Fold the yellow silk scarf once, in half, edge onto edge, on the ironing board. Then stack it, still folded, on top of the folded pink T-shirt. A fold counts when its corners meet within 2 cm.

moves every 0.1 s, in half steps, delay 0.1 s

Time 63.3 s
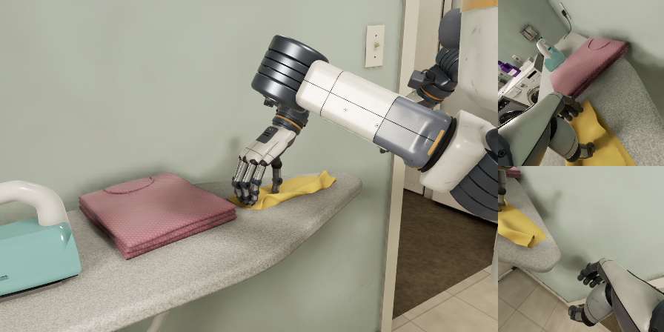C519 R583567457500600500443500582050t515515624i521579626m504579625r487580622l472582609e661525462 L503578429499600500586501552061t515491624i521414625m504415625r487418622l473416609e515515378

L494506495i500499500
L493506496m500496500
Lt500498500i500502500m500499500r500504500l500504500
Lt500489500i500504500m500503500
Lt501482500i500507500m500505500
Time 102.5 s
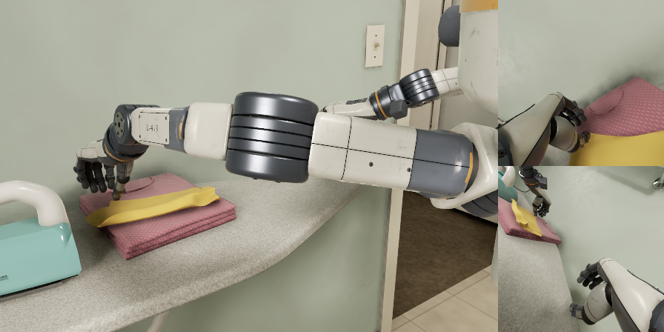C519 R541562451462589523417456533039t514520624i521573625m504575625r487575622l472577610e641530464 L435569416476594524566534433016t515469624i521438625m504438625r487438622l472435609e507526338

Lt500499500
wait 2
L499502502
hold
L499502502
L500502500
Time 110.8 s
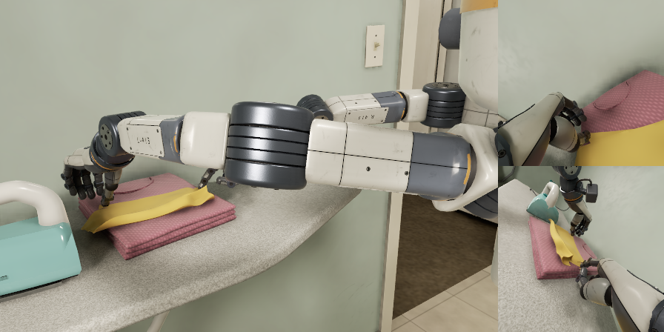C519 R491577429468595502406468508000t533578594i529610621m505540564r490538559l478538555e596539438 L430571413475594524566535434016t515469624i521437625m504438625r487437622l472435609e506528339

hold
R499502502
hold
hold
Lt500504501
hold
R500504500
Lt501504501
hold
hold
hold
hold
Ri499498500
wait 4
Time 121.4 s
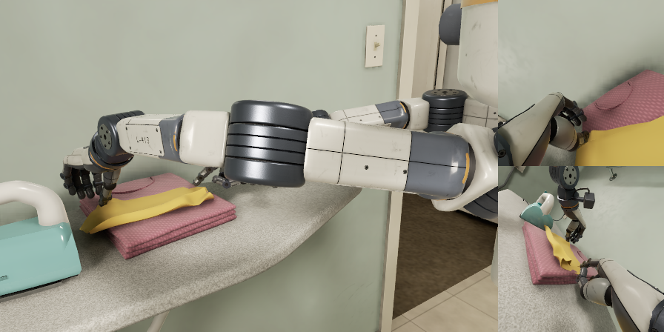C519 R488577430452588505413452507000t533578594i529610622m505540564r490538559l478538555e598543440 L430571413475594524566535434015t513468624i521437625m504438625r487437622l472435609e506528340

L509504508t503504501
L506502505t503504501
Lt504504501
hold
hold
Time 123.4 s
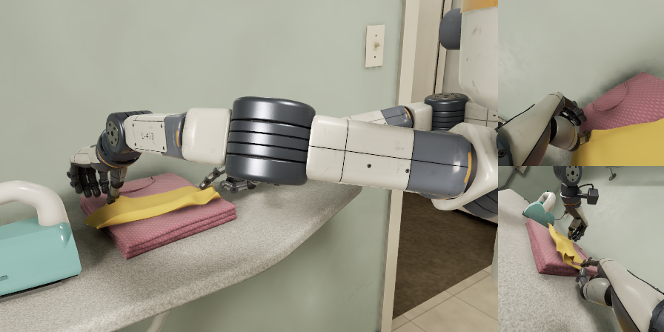C519 R491580431451587504413451507000t533578594i530613620m505540564r490538559l478538555e601546444 L432571415475594524567535434016t516469625i521437625m504438625r487437622l472435609e506527339

Ri498491503
Ri498490504
Lt499503500
R500502503i498489504
R499486502499500494500
R493472499499496494500
R477478494499490494500 Lt499502501
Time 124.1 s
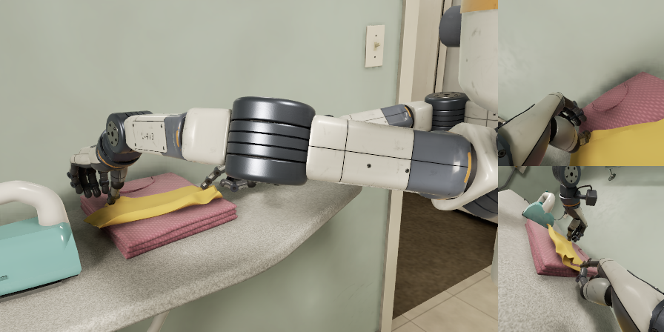C519 R491579431452588504413452507000t533578594i528607622m505540564r490538559l478538555e601544444 L432571415475594524567535434016t516469624i521437625m504438625r487437622l472435609e506527339

R464492491500486497500i501503499
R472506493500490500500i501507498
R488516498i501507498
R496518499 Lt498502501
R496516499
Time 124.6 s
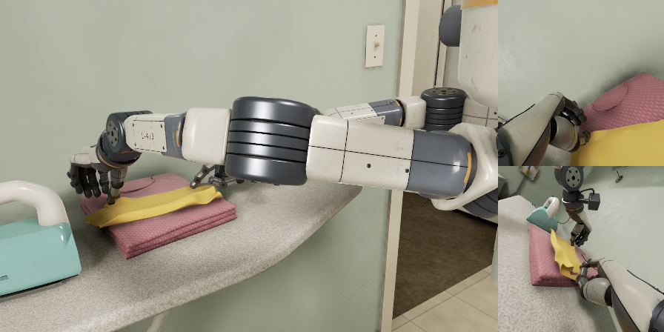C519 R486578430454589500411454500000t533578594i528608622m505540564r490538559l478538555e596542437 L432571415475594524567535434016t515469624i521437625m504438625r487437622l472435609e506527339

Ri500501499
hold
Lt499502500
hold
Ri500498501
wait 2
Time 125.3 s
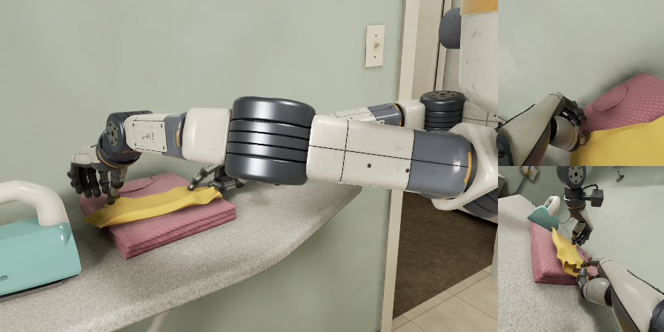C519 R485580429454589500411454500000t533578594i529611621m505540564r490538559l478538555e595544437 L432571415475594524567535434015t515468625i521437625m504438625r487437622l472435609e506527339

R503504500i500497501 L495504496
R504504501 L494504495
R506504502i500496502 L492504494
R507504501i500495502 L494504492t498503500
R507502501 L494504492
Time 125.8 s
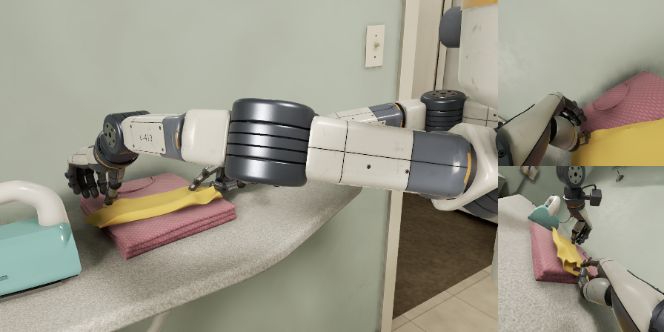C519 R486580430453589500411453501000t533578594i529613620m505540564r490538559l478538555e596543438 L431571414475594524566535434015t515468624i521437625m504438625r487437622l472435609e506528339

R507502501i499493503 L492504494
R509504502i499493503 L491504492
R507504501i499493503 L494504492
R504504501i499492503 L495504493
Ri499491503
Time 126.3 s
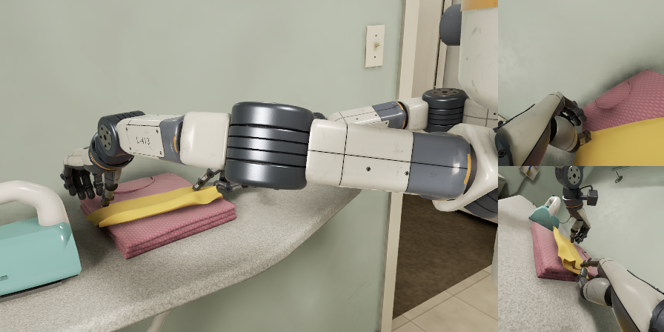C519 R488580430453588500412453501000t533578594i529612621m505540564r490538559l478538555e598543440 L430571412475594525567535434016t516469624i521437625m504438625r487437622l472435609e506528339

Lt497503501
Ri499491503
Ri499491503
R504504501i499490503 Lt496502500
R508504499 L497506497
R510506498e508510509 Le500500500
R511506496i499491502e510518510
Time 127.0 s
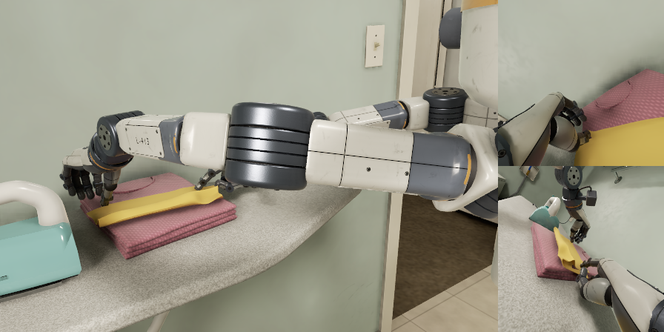C519 R489579430453588500412453501000t533578594i529610621m505540564r490538559l478538555e599543441 L430571412475594524566535434016t515469624i521437625m504438625r487437622l472435609e506529339

R511506496i499491502
R511506496 L495506496
R511506496
R510506498
Ri500492503
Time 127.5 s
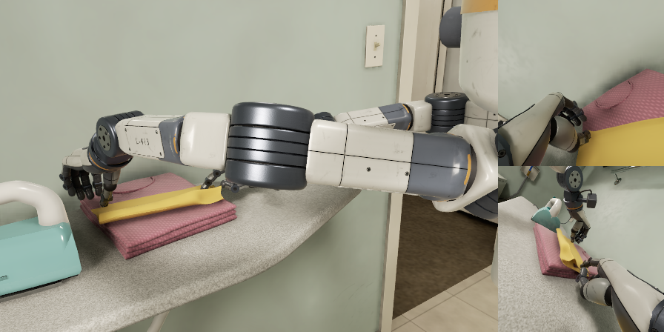C519 R492579429453588500412453501000t533578594i528609621m505540564r490538559l478538555e601545444 L430571412476594525567535434016t515469624i521437625m504438625r487437622l472435609e506529339

Lt496502501
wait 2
L495506496
R501506498 Lt496502500
R503506497 L494506495
R501506496i500492503 L492506494
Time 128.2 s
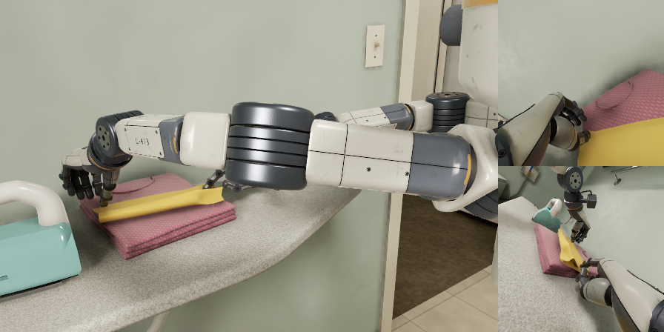C519 R492579429453588500412453501000t533578594i529610621m505540564r490538559l478538555e602545445 L430571412476594525567535434016t515469625i521437625m504438625r487437622l472435609e506529339

R502506494 L492506494
R502506494 L492506494
R502506494 L491506492
R502506494 L491506492
R502506494 L491508492
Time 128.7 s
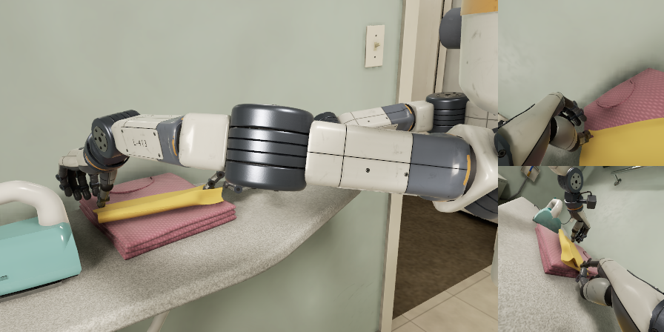C519 R493579428453588500412453501000t533578594i529610621m505540564r490538559l478538555e602545445 L429571411476594525567535434016t515469625i521437625m504438625r487437622l472435609e506529339

R502506494 L491508492t495501499
hold
Ri500492502
hold
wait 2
L498500499
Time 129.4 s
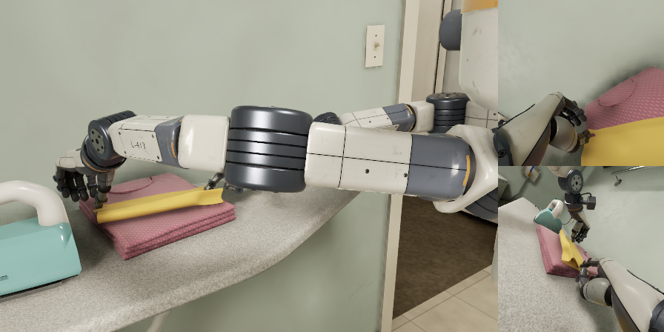C519 R493579427453588500412453501000t533578594i529610621m505540564r490538559l478538555e602545445 L428571411476594525567535434016t515469624i521437625m504438625r487437622l472435609e506529340

L500494500
L497478503t496501501
L495464506t502500501
L495472506t504499500
Lt504499500
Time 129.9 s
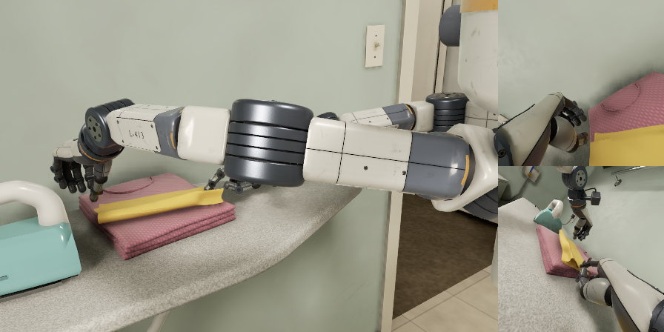C519 R493579427453588500412453501000t533578594i529609621m505540564r490538559l478538555e602545445 L427566411475594524567535434017t512470625i521437625m504438625r487437622l472435609e506528340

Ri499493502
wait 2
R502500501
R502494501
R502486501i500494502
R504480501i500496502
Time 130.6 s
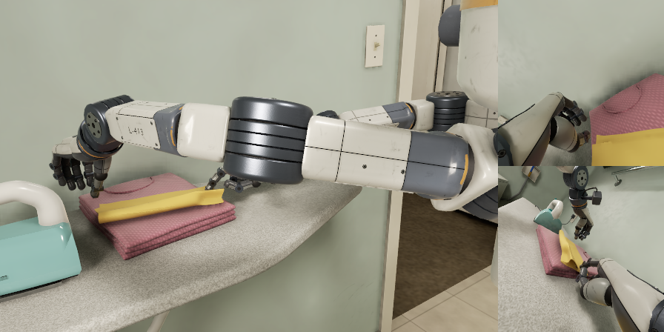C519 R493578427453589500411453501000t533578594i529606622m505540564r490538559l478538555e602545445 L427566411475594524567535434016t514469624i521437625m504438625r487437622l472435609e506527341

R513476503i500500501
R519478502i500505499
R513486503i500506498
hold
hold
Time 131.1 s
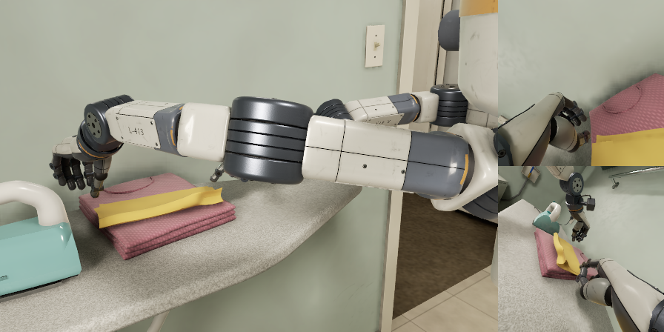C519 R496573428454589500411454501000t533578594i529608623m505540564r490538559l478538555e605541448 L427566411475594524567535434016t514469624i521437625m504438625r487437622l472435609e506527341

hold
R480504499 L505508509
R463510498 L509514518
R466518498 L507520513
R479522501 L505520509
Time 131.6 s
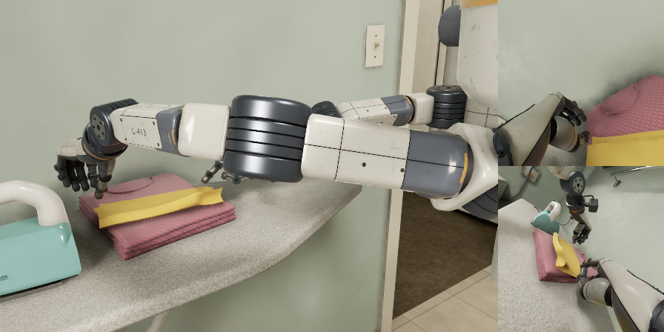C519 R491575427454589500411454500000t533578594i529610622m505540564r490538559l478538555e602542444 L428568413475594524567535434016t514469624i521437625m504438625r487437622l472435609e506527342

R489520501 L502516504
R496518499 L502512501
R499514502 L500510500
R500508500 L500506500
Ri500499500
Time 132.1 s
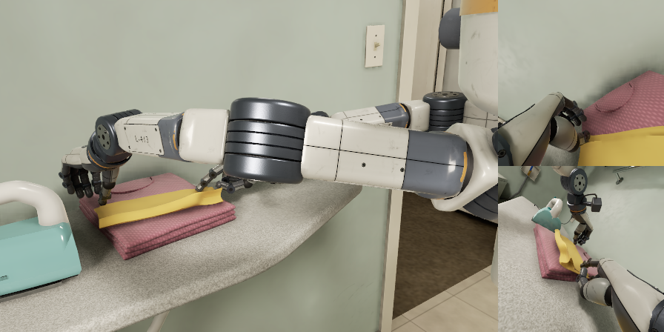C519 R489579428454589500411454500000t533578594i529611621m505540564r490538559l478538555e599544441 L429571414475594524567535434016t514468624i521437625m504438625r487437622l472435609e506528342

L500504500t501500500
hold
Ri500497501
R502504501
R503504503
R506504505i500496501 L498504499t501501500
R508504506i500495502 L500504497t501502501
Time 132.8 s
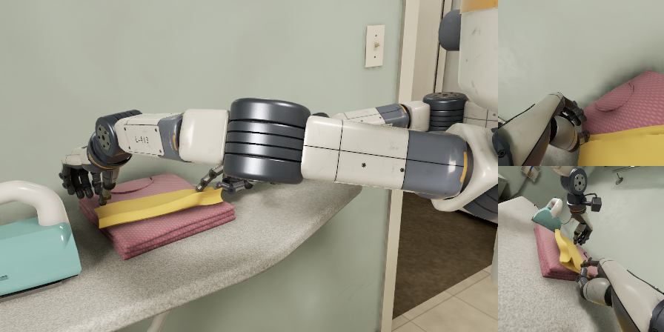C519 R490580428453588500412453500000t533578594i529612620m505540564r490538559l478538555e599545442 L429571414475594524567535434015t515468624i521437625m504438625r487437622l472435609e506528342

R508504506 L500504497
R508504506i499494502 L498502496
R508504506i499493503
Lt500504501
R502504504i498492503
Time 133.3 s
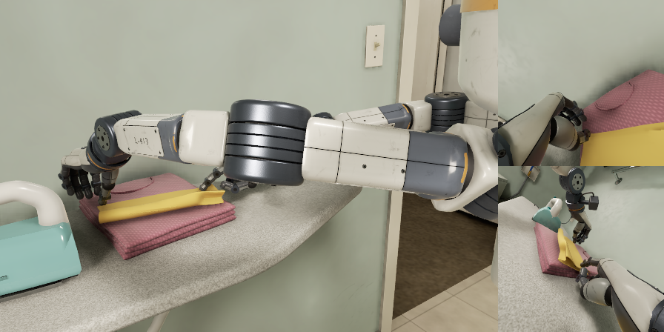C519 R491580429453588500412453500000t533578594i530612620m505540564r490538559l478538555e601545444 L429571413475594524567535434014t516466624i521437625m504438625r487437622l472435609e506528341

Lt499505501
Ri498491503
Ri498491503
Ri497491503 Lt498505500
Lt498506500
Ri497491503 L499498502t497506500
Ri498490503 L499490502
L497476503t498504501
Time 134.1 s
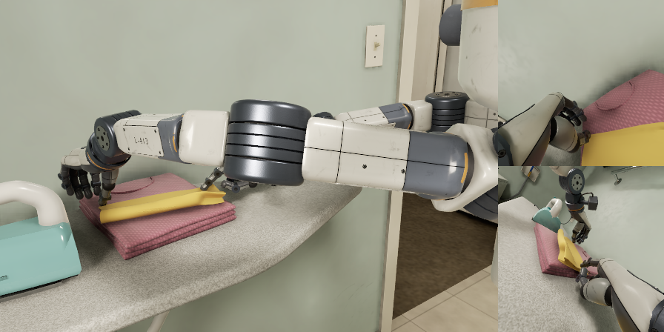C519 R492579429453588500412453500000t533578594i529611621m505540564r490538559l478538555e601545444 L429571413475594524567534434017t516469624i521437625m504438625r487437622l472435609e506528341

R502504504 L499462504t500500501
R503500503 L503452503t501497500
R502492501i498490503 L511444499t501496500
R502482501i498491503 L526438490
R507470504 L539438480
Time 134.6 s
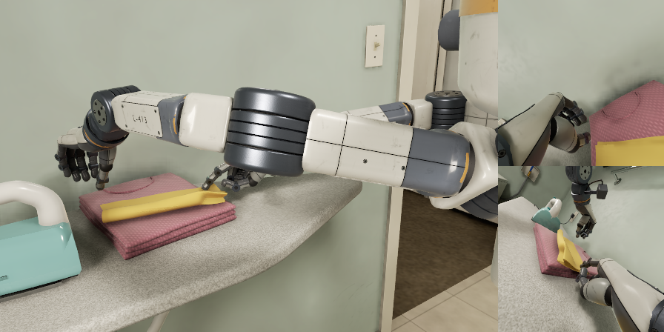C519 R492578429453588500412453500000t533578594i528607622m505540564r490538559l478538555e601544444 L430561414475594524567535434018t514471625i521437625m504438625r487437622l472435609e506525341

R520454504500502497500i499498501 L555442470
R536442503500506497500i501506498 L569450463498500499500t500499500
R562440504501510496500i502508498 L581458455
R580446503499514494500i502507498 L586468451
R593454503498516493500 L583478455
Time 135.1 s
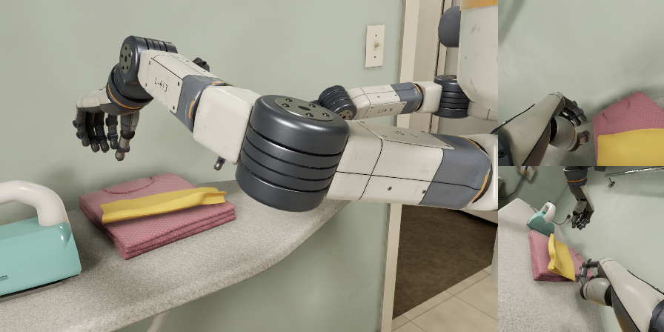C519 R500566430455589502411455504000t533578594i528606623m505540564r490538559l478538555e608536450 L446546406475594524566535434016t515469625i521437625m504438625r487437622l472435609e510528325

R596464503499514492500 L575488458
R588476502501512493500e539478519 L562494465e501566498
R567486500499510494500e546482519 L544498474
R537494502e524490509 L521502486497498497500
Re510494503
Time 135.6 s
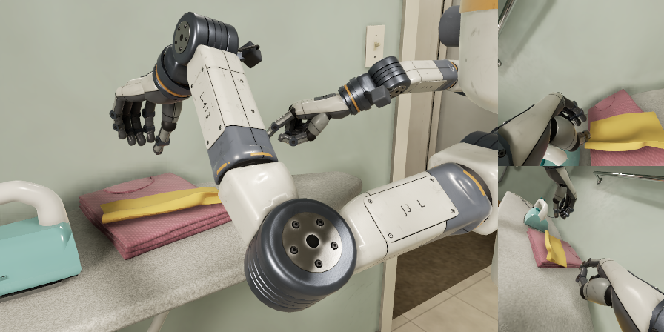C519 R523557431460591507410459516000t533578594i529609622m505540564r490538559l478538555e623528458 L464542396475594525566535434015t515468625i521437625m504438625r487437622l472435609e511549321

L500502500
hold
R501502498
Lt500501500i500499500m500498500r500499500l500499500
Lt500513500i500487500m500487500r500491500l500489500
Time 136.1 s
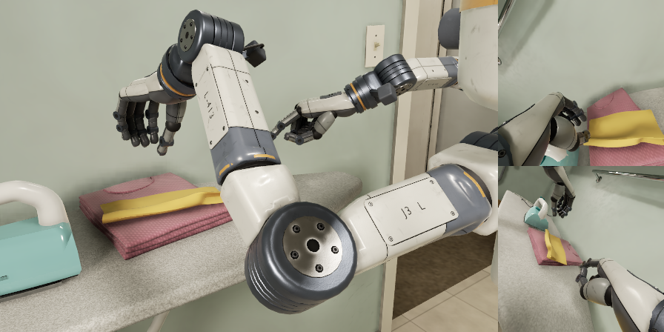C519 R525557431461592507410460516000t533578594i529609622m505540564r490538559l478538555e624527458 L464542396475594524567534434016t515468625i521437625m504438625r487437622l472435609e511549321

Lt500525499i500479500m500477500r500477500l500477500
Lt500535500i500468501m500471501r500467500l500473498
Lt501530499i500470499m500469500r500472501l500476495
Lt501520498m500478499r500481499l501485494
Lt500510498i500491498m500487499r500490499l501491496
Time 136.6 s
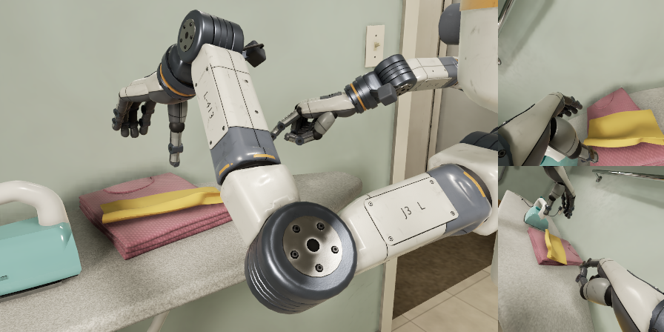C519 R525557431461592507410460516000t533578594i529609622m505540564r490538559l478538555e625528458 L464542396476594524567534434089t515506625i521401626m504402626r487402623l472403606e511549321

Li500496499r500493499l500493496
hold
hold
Lr500499500
Rt500498504m500500501
Rt498483517i497499501m500499514r500499503l501499501
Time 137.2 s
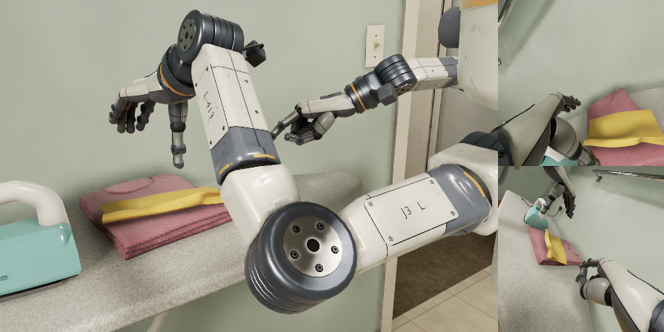C519 R525557431461592507410460516000t533578594i529609622m505540564r490538559l478538555e625528458 L464542396476594524567534434096t515512623i521394624m504394626r487394622l472395602e511549321

Rt492449532i495498502m499513543r499500532l502496517
Rt488423526i493496502m499547557r496530559l500508542
Rt486428512m499558544r497558558l495543551
Rt488455499m499547519r498568530l492565532
Rt493480496m500523502l495557506
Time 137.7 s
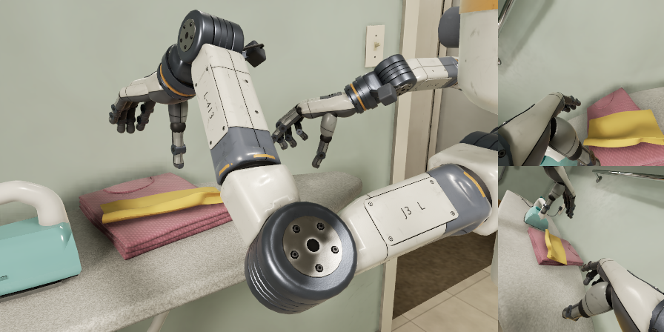C519 R525557431461592507410460516069t522508627i522606624m504577623r488561617l477545597e625528458 L464542396476594524567534434096t515512623i521394624m504394626r487393622l472395602e511549321

Rm500514500l497531493
Rr500506499
Rr500503500
Rl500502499
Rl500501500
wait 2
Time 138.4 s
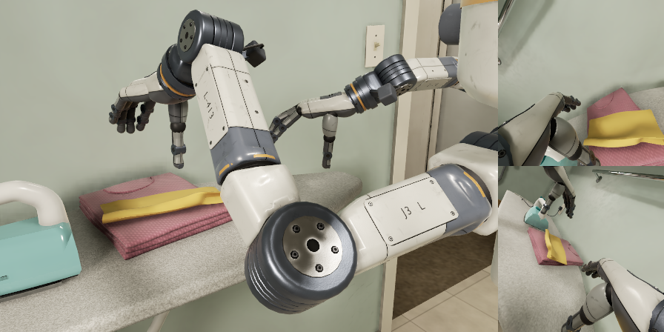C519 R525557431461592507410460516096t515488623i521605624m504606626r487607622l472605602e625528458 L464542396476594524567534434096t515512623i521394624m504394626r487393622l472395602e511549321

hold
hold
hold
hold
hold
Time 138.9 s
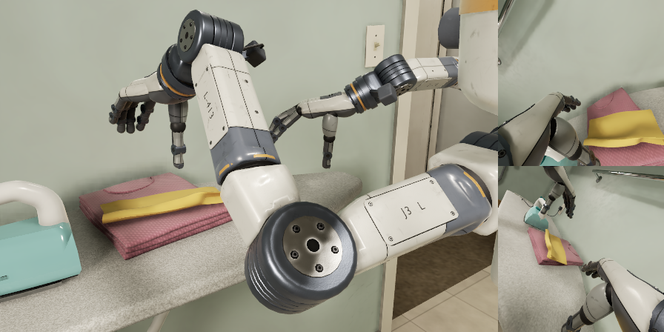C519 R525557431461592507410460516096t515488623i521605624m504606626r487607622l472603603e625528458 L464542396476594524567534434096t515512623i521394624m504394626r487393622l472395602e511549321

hold
hold
hold
